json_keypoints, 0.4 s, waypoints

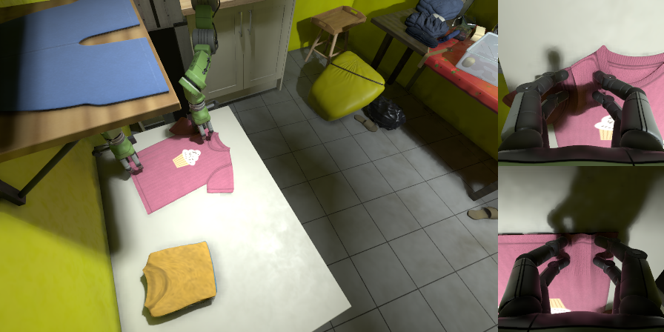R 507 -291 16, 0 0 -100, -99 -15 0, 38, tips 18 -27 146, 18 28 146, -18 27 146, -18 -27 146. L 459 14 16, 0 0 -100, 99 15 0, 37, tips 18 26 147, 18 -26 146, -18 -28 146, -18 27 146. Base. Camera 1157 -101 792, -49 24 -84, 41 91 2
{"right": {"points": [506.7, -291.2, 135.8, 535.8, -286.6, 15.8, 478.1, -295.5, 15.7], "thumb": [18.4, -26.6, 146.2], "index": [18.4, 27.7, 146.0], "middle": [-18.4, 27.4, 146.1], "ring": [-18.4, -27.0, 146.1]}, "left": {"points": [458.5, 14.0, 135.8, 487.0, 18.4, 15.9, 430.7, 9.6, 15.7], "thumb": [18.4, 26.5, 146.7], "index": [18.4, -26.5, 146.4], "middle": [-18.4, -27.7, 146.0], "ring": [-18.4, 27.1, 146.1]}, "base": [0.0, 0.0, 0.000]}

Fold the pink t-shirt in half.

{"right": {"points": [506.2, -291.6, 131.3, 516.1, -289.7, 11.3, 496.3, -292.8, 11.3], "thumb": [18.4, 8.5, 132.0], "index": [18.4, -19.0, 125.2], "middle": [-18.4, -18.2, 123.8], "ring": [-18.4, 19.5, 124.2]}, "left": {"points": [458.5, 14.2, 132.5, 468.3, 16.1, 12.5, 448.5, 13.0, 12.5], "thumb": [18.4, -9.4, 132.0], "index": [18.4, 19.1, 125.2], "middle": [-18.4, 18.1, 125.3], "ring": [-18.4, -18.3, 124.8]}, "base": [0.0, 0.1, 0.000]}
